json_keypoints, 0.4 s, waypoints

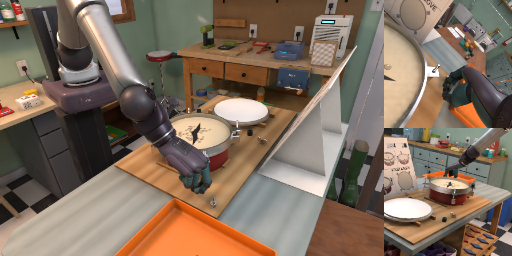R 683 -18 46, 0 0 -100, 94 35 0, 9, tips 15 36 123, 24 59 125, 6 61 125, -10 43 56, -22 42 51. Base. Camera 1024 -319 469, -64 58 -50, 69 72 -5
{"arm": {"points": [683.6, -17.5, 166.4, 669.6, -22.6, 46.5, 696.6, -12.5, 46.4], "thumb": [14.7, 36.1, 123.3], "index": [24.1, 59.0, 125.0], "middle": [6.4, 60.8, 124.8], "ring": [-10.1, 43.3, 55.8], "little": [-21.9, 41.8, 50.7]}, "base": [0.0, 0.0, 0.000]}

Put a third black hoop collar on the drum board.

{"arm": {"points": [683.3, -17.0, 142.5, 673.8, -20.6, 22.6, 692.5, -13.6, 22.5], "thumb": [15.8, 46.5, 119.8], "index": [22.2, 53.8, 122.7], "middle": [6.1, 56.7, 123.2], "ring": [-10.2, 43.5, 55.6], "little": [-21.5, 41.8, 50.7]}, "base": [0.0, 0.1, 0.000]}
